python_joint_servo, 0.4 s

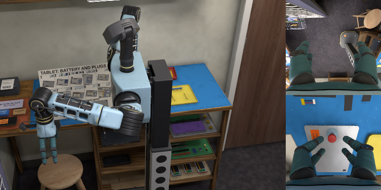R joints 29 136 -124 125 -42 4 -74, -35 -494 905, 0 0 -100, -100 -4 0, 46, tips 19 -31 131, 19 31 131, -19 31 132, -19 -31 131. L joints -1 121 20 96 123 -103 106, 387 409 1290, 0 0 -100, 0 -100 0, 112, tips 19 66 131, 19 -66 131, -19 -66 131, -19 66 131. Torso joints 789. Base. Camera 207 1409 2227, -13 -80 -59, -99 16 1
right.servo_j([0.504, 2.370, -2.172, 2.190, -0.737, 0.078, -1.298])
right.gripper.move(0.046)
right.move_thumb(0.019, -0.031, 0.131)
right.move_index(0.019, 0.031, 0.131)
right.move_middle(-0.019, 0.031, 0.132)
right.move_ring(-0.019, -0.031, 0.131)
left.servo_j([-0.014, 2.105, 0.355, 1.677, 2.155, -1.804, 1.848])
left.gripper.move(0.112)
left.move_thumb(0.019, 0.066, 0.131)
left.move_index(0.019, -0.066, 0.131)
left.move_middle(-0.019, -0.066, 0.131)
left.move_ring(-0.019, 0.066, 0.131)
torso.move(0.789)
base.move(0.000, 0.000, 0.000)

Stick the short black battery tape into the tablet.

right.servo_j([0.619, 2.500, -2.195, 2.091, -0.748, 0.276, -1.384])
right.move_index(0.019, 0.032, 0.131)
